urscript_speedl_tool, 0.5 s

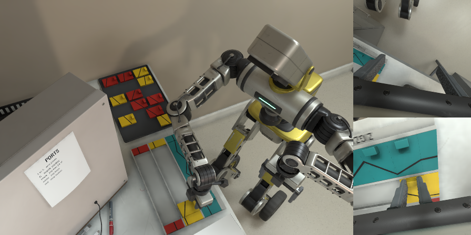R 80 1142 470, -8 100 -3, 42 0 -91, 21. L 338 979 460, 0 100 0, 69 0 -72, 110. Base. Camera 1176, 1 80 61, 100 -1 0

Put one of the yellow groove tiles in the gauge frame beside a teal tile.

speedl(in_tool([-0.006, -0.002, 0.006, -0.01, 0.13, 0.01]), a=5) # right
rq_move(255) # right
speedl(in_tool([0.000, 0.000, 0.000, 0.00, 0.00, 0.00]), a=5) # left
rq_move(0) # left
set_base([0.000, 0.000, 0.000])
